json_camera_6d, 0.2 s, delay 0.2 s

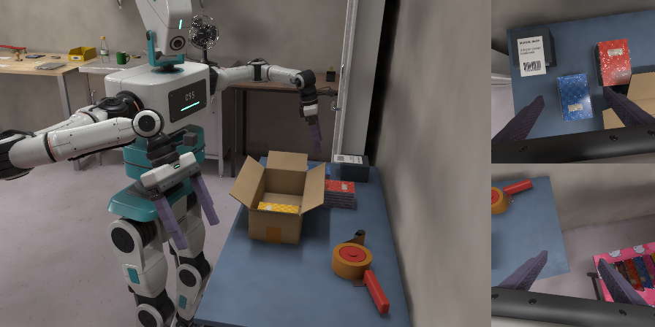R -105 150 914, 39 91 14, -53 34 -78, 103. L 282 -75 1605, 25 90 36, -17 41 -90, 120. Base. Camera 773, 1 -91 -42
{"right": {"position": [-0.105, 0.150, 0.914], "rotation": [0.754, -0.230, -0.616, -0.530, 0.342, -0.776], "gripper": 0.103}, "left": {"position": [0.282, -0.075, 1.605], "rotation": [0.953, -0.160, -0.257, -0.173, 0.408, -0.896], "gripper": 0.120}, "base": [0.000, 0.000, 0.000]}

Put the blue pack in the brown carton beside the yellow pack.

{"right": {"position": [-0.105, 0.150, 0.914], "rotation": [0.754, -0.230, -0.616, -0.530, 0.342, -0.776], "gripper": 0.103}, "left": {"position": [0.281, -0.029, 1.626], "rotation": [0.953, -0.160, -0.257, -0.173, 0.408, -0.896], "gripper": 0.120}, "base": [0.000, 0.000, 0.000]}
